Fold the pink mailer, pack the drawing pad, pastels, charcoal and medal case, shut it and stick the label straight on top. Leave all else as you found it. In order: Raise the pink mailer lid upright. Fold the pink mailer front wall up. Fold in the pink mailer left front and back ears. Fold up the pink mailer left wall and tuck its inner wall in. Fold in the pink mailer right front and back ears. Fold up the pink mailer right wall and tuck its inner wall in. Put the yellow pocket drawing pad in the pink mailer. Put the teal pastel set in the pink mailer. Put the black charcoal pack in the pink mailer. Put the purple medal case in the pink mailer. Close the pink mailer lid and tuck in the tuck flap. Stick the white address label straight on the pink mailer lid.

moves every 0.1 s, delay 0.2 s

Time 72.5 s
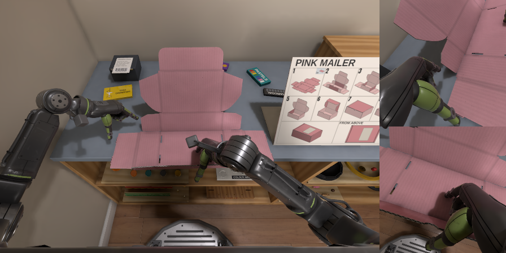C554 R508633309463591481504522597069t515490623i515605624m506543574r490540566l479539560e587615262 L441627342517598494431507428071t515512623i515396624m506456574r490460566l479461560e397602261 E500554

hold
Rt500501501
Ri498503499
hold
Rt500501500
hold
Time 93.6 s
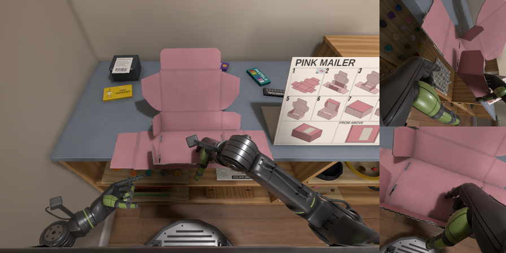C554 R508633310463591482504521598066t516492623i515602625m506543574r490540566l479539560e587615262 L461638289598495517512453413072t515512623i515394624m506456574r490460566l479461560e445614192 E500554

L498498515e477501508
L497493510499501500500e475498504
L495486504499503500500e472494500
L495482502500506502500e472495504
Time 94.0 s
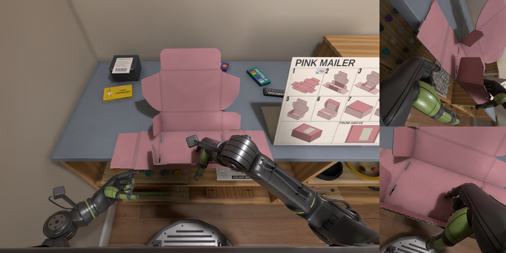C554 R508633310463591482504521598066t516492623i515602625m506543574r490540566l479539560e587615262 L460638296599495516512453413072t515512623i515394624m506456574r490460566l479461560e436615194 E500554

Ri497489502 L496481504500509503500e473497510
Rt500500499 L498480506500512504500i501500500
L501477508500513504500
L505478508500513505500
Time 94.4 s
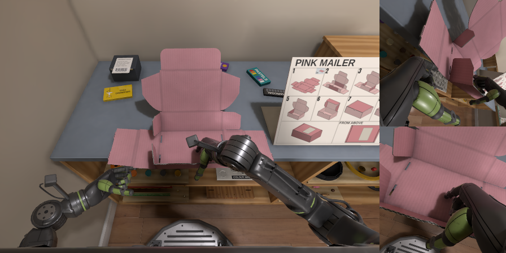C554 R508633310463591482504521598066t516492623i515602625m506543574r490540566l479539560e587615262 L458630296600498505503452412072t515512623i514394624m506456574r490460566l479461560e424613197 E500554

Rt500501501 L509479506501512505500
Rt500501501 L512483504501508503500i503500500
L516486503501504501500
Ri498489502 L518489502
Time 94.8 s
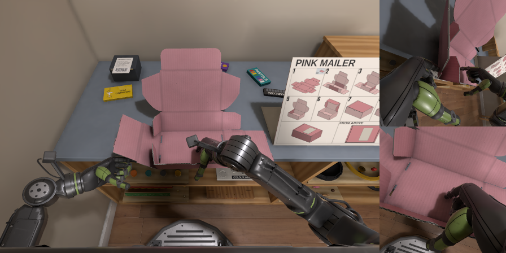C554 R508633310463591482504521598066t515492623i515602625m506543574r490540566l479539560e587615262 L461621298599505487491452413072t515512623i514394623m506456574r490460566l479461560e412612206 E500554

L519492501i503501501
L513496501
Rt500499499 Li503502501
Ri498489502 Li502503501
